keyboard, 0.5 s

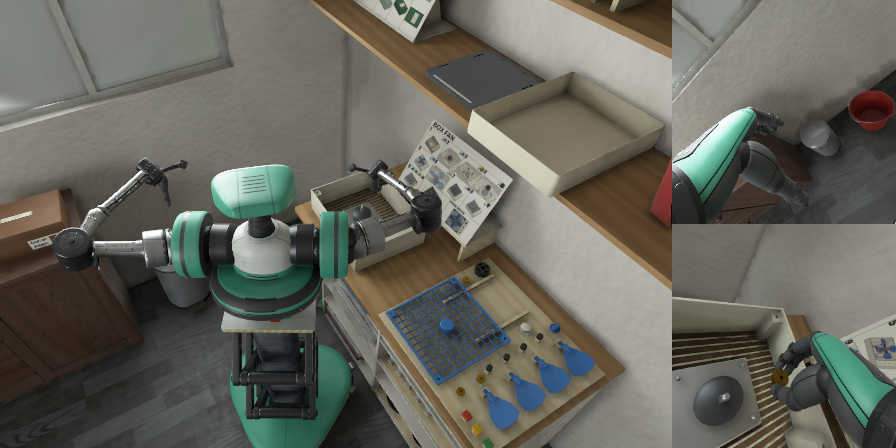R 160 1343 1396, 0 100 0, 28 0 96, 18, tips 15 29 124, 24 62 125, 6 63 125, -10 43 56, -22 42 51. L -614 1175 1210, 0 100 0, 42 0 -91, 96, tips 15 12 123, 21 -106 124, 4 -106 125, -13 -107 122, -28 -104 102. Base. Camera 2271, 0 74 67, 100 1 0

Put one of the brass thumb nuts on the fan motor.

R> a32 f77 w40 q8 x15
